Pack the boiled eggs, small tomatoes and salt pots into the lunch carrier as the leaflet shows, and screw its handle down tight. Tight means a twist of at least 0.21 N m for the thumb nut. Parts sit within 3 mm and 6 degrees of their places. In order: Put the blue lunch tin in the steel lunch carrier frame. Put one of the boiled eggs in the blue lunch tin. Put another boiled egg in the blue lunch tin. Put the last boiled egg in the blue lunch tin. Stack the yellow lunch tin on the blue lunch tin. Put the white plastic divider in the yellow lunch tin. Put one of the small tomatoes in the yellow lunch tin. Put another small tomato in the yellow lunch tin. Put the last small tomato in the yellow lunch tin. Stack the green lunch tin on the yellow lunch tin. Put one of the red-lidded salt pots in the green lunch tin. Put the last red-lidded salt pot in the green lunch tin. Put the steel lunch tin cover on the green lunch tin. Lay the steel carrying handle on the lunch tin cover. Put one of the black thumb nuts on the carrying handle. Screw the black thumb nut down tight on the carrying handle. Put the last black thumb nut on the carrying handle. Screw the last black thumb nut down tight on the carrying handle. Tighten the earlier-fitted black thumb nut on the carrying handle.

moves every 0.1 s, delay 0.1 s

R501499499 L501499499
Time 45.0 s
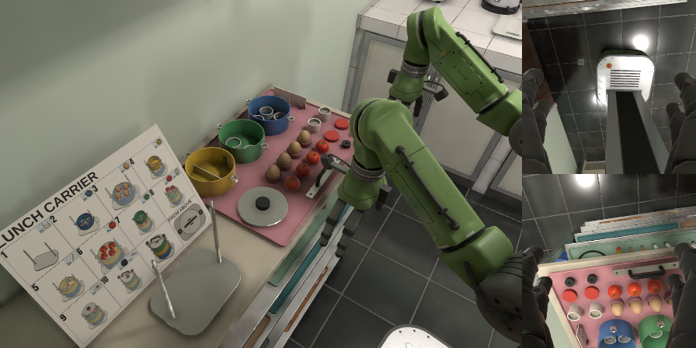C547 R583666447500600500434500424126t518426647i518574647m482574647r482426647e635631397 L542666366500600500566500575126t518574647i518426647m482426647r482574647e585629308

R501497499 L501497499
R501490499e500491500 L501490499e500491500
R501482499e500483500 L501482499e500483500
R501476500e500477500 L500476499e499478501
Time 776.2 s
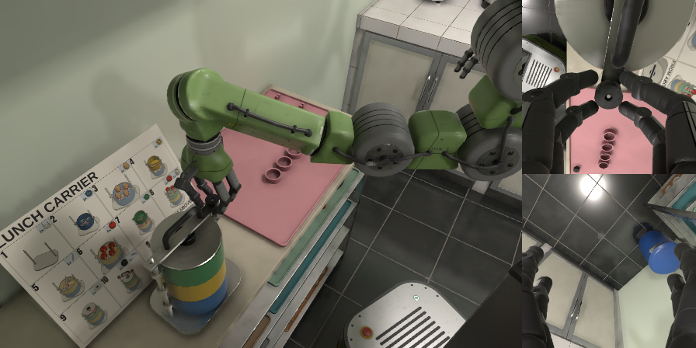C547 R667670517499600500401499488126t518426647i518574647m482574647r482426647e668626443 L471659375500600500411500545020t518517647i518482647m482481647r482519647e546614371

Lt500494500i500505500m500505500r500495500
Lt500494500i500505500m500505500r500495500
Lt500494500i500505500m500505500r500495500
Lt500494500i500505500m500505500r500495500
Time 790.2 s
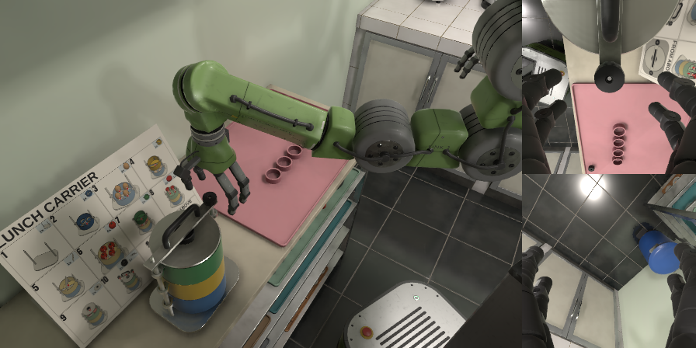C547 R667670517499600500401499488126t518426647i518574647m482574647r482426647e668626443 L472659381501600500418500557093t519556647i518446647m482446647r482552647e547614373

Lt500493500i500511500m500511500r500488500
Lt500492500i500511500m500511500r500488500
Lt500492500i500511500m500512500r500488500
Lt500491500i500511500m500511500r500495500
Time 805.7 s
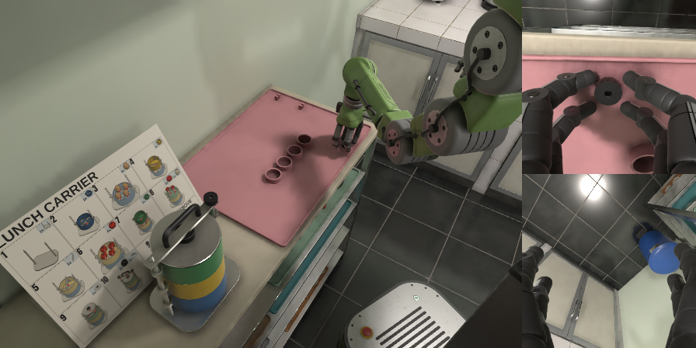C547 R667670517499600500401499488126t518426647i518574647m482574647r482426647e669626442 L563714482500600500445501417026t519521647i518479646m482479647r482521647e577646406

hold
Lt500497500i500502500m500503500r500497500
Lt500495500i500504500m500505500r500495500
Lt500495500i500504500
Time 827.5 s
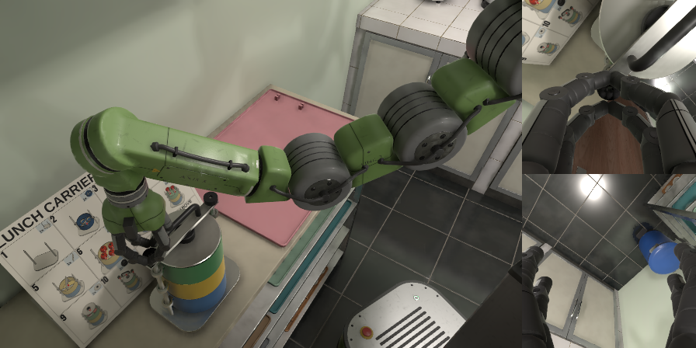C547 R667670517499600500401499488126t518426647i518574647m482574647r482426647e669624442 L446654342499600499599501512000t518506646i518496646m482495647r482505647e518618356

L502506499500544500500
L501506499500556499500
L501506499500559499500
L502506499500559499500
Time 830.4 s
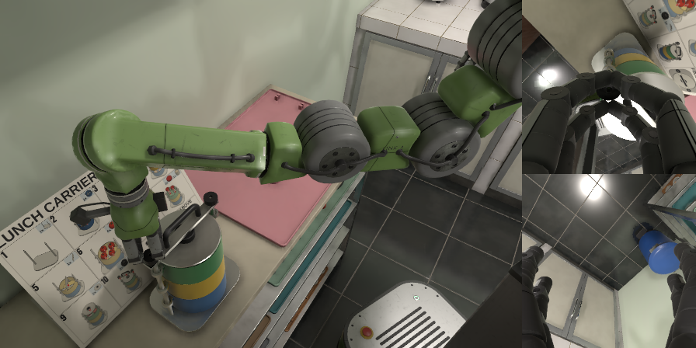C547 R667670517499600500401499488126t518426647i518574647m482574647r482426647e669624442 L446654342500600499473501596000t518507646i518496647m482495647r482505648e522603356

L501497498500446501500i500517491r500482490
L502500500500444500500
L502499501501444500500
L502499501501444500500
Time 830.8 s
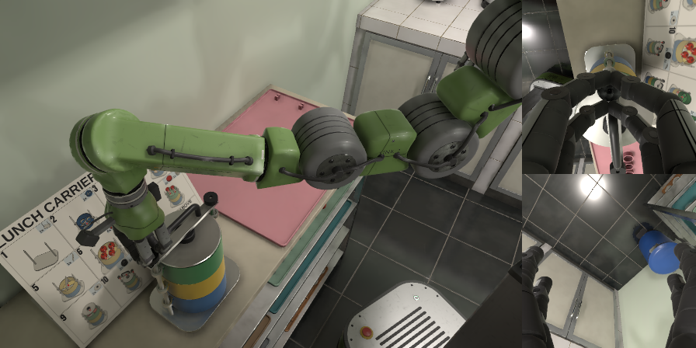C547 R667670517499600500401499488126t518426647i518574647m482574647r482426647e668624442 L446653341500600500418500558000t518506646i518496647m482495647r482505647e521606356

L501499500500444500500
L501499499500444500500
L501499500500444501500
L502499499500443501500
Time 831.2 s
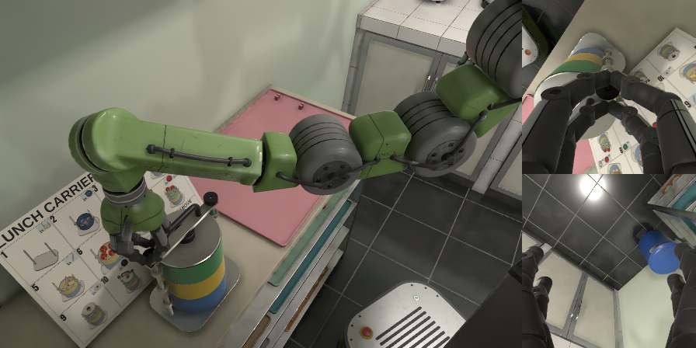C547 R667670517499600500401499488126t518426647i518574647m482574647r482426647e668624442 L446653342500600500402500481000t518507646i518496647m482495647r482505647e520609356

L502499499501444500500
L502499500501444500500
L502499500501444500500
L502499500500444500500
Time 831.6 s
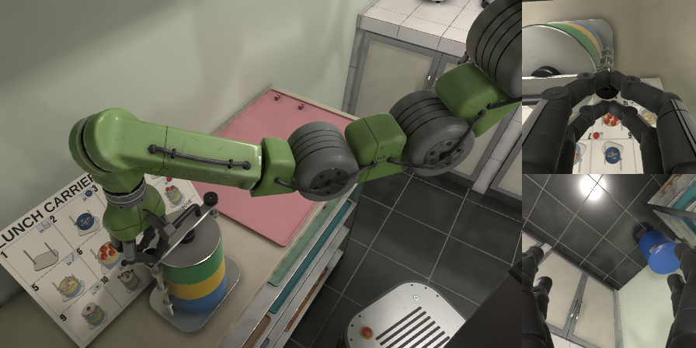C547 R667670517499600500401499488126t518426647i518574647m482574647r482426647e669624442 L446653342499600500446499416000t518507646i518496647m482495647r482505647e519613356

L501499499500444500500
L501499500500445500500
L502499500501445500500
L502499500501444501500
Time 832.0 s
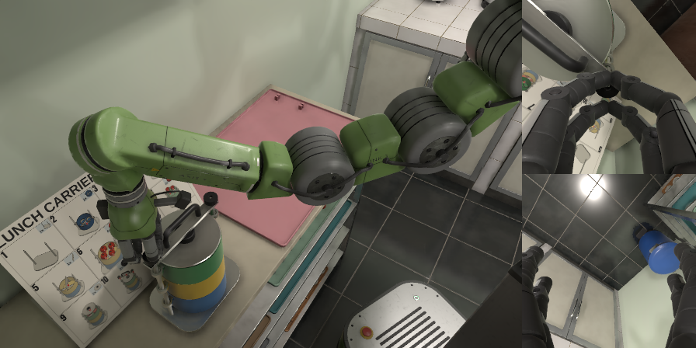C547 R667670517499600500401499488126t518426647i518574647m482574647r482426647e669624442 L446654342499600499523500403000t518507646i518496647m482495647r482505647e518615356

L502499499500443501500
L502498499500444500500
L501498500501444500500
L501499500501444501500
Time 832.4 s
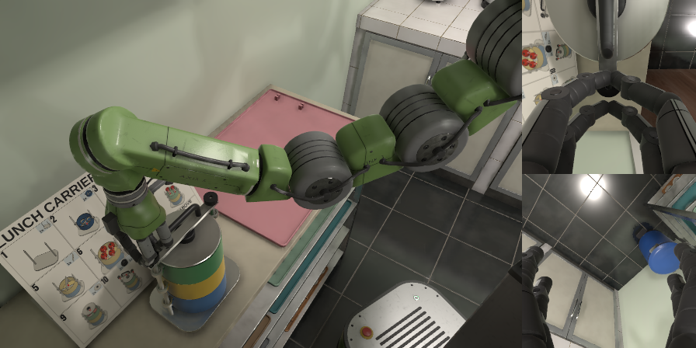C547 R667670517499600500401499488126t518426647i518574647m482574647r482426647e669624442 L446653342499600499586500449000t518507646i518496647m482495647r482505647e518617356

L502499500500444500500
L502499500500448500500
L502499500500466500500
hold
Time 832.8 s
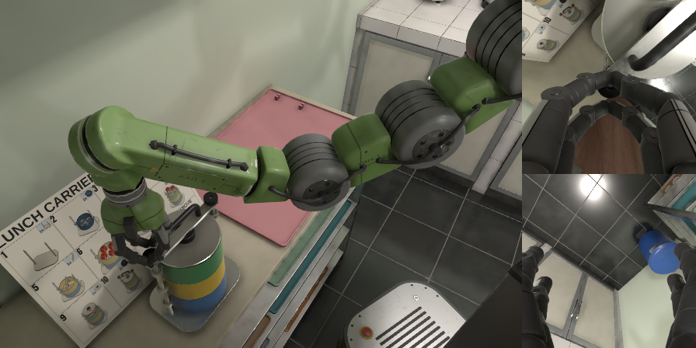C547 R667670517499600500401499488126t518426647i518574647m482574647r482426647e669624442 L446653342500600499597500525000t518507646i518496647m482495647r482505647e517618355

hold
hold
L502503500
L501507500500504501500
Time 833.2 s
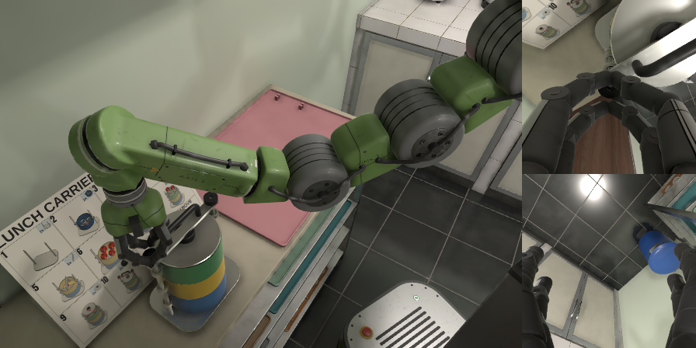C547 R667670517499600500401499488126t518426647i518574647m482574647r482426647e669624442 L446654342500600499593501536000t518506646i518496647m482495647r482505647e517618355

L501506500500523500500
L502504500500544500500t500487494
L502504500500556499500
L502504499499559499500
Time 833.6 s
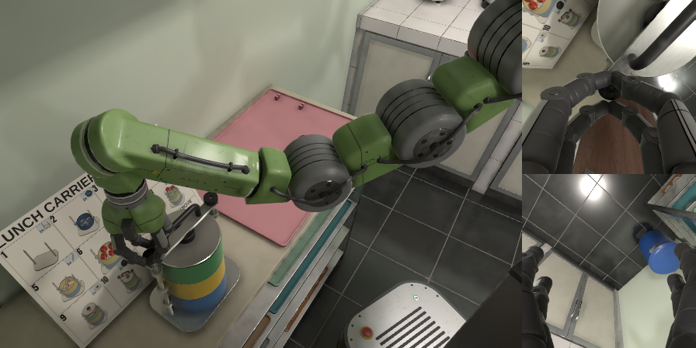C547 R667670517499600500401499488126t518426647i518574647m482574647r482426647e668624442 L446654342498600500600502496000t518507647i518497646m482495647r482505647e517619355

L503504499499559499500
L503504498499559499500
L503504498499559499500
L502504498499559500500
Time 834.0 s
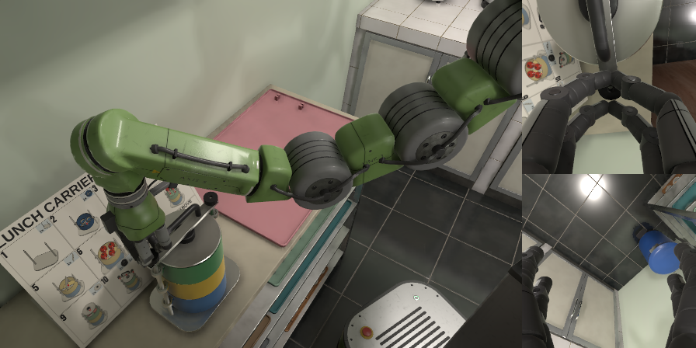C547 R667670517499600500401499488126t518426647i518574647m482574647r482426647e668624442 L446654343499600500564501424000t518507646i518496646m482495647r482505647e518618356

L502504498499559500500
L502505498499559499500
L501505498499559499500
L501504498499559500500
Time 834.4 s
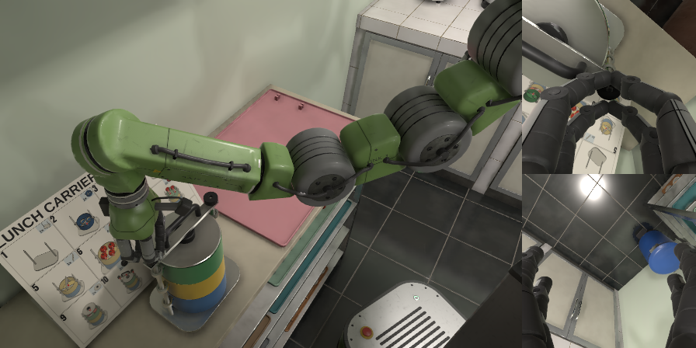C547 R667670517499600500401499488126t518426647i518574647m482574647r482426647e669624442 L446654343499600500487500401000t518507646i518496646m482495647r482505647e518616356

L501504498499559500500
L501504498499559500500
L502504498500559500500
L502504498500559500500
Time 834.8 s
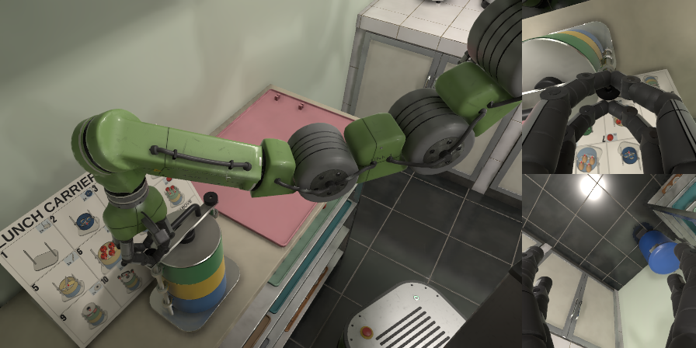C547 R667670517499600500401499488126t518426647i518574647m482574647r482426647e668624442 L446654342499600500418499443000t518507646i518496646m482495647r482505647e519614356

L502504498499559499500
L501503497499559500500
L500503498500559500500
L500503498500559500500
